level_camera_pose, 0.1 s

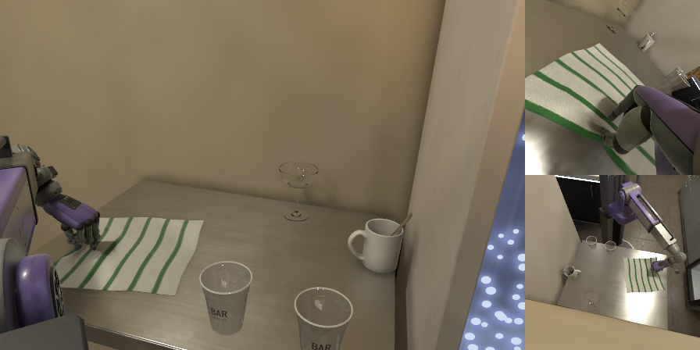R -399 511 794, -3 100 0, 100 3 -3, 5, tips 15 29 122, 16 63 122, 6 36 87, -9 31 78, -19 33 70. Camera 526, 1 38 92, 100 -2 0
R400628448497600500600503497005t500500500i500500500m500500500r500500500l500500500

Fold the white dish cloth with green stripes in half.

R400628449498600500600502497000t501512498i501491498m500499499r500499498l501500500
